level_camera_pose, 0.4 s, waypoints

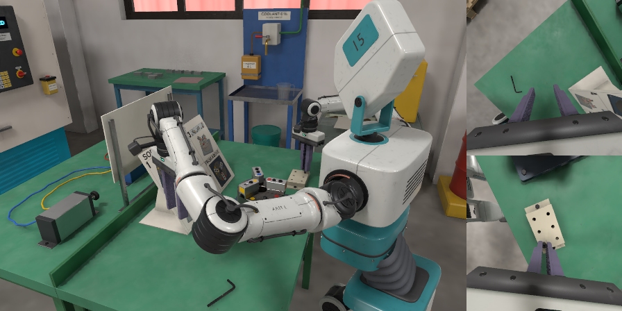R 287 647 1251, 0 100 0, -63 0 78, 11. L -159 499 741, 0 100 0, -63 0 78, 50. Base. Camera 697, -1 42 91, 100 2 0
R572662563500600500437500578011 L460625435500600500437500578050 B500500500

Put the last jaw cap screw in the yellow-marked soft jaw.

R572660563500600500437500578000
